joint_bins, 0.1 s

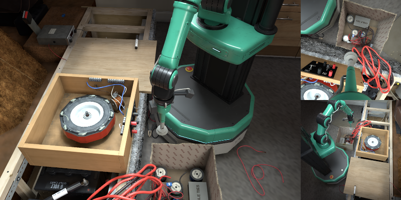R joints -21 36 22 88 0 35 46, 482 164 491, -1 0 -100, 42 91 0, 40. Torso joints 380. Camera 886 576 1277, -44 -52 -73, -76 65 0

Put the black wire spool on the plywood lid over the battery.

128 132 132 128 125 119 145 255 128
